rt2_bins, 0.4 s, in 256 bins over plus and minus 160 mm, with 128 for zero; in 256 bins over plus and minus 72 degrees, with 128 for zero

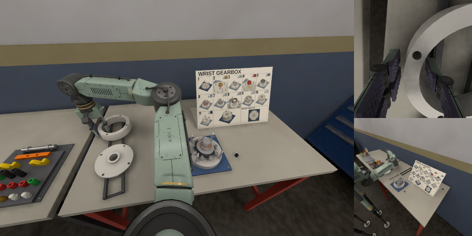R 703 312 35, 0 0 -100, 18 -98 0, 34. Base. Head -8 42. Camera 239 -12 488, 73 -10 -67, -14 -99 0

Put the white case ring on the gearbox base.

0 128 128 128 128 128 128 255 128 128 128 128 128
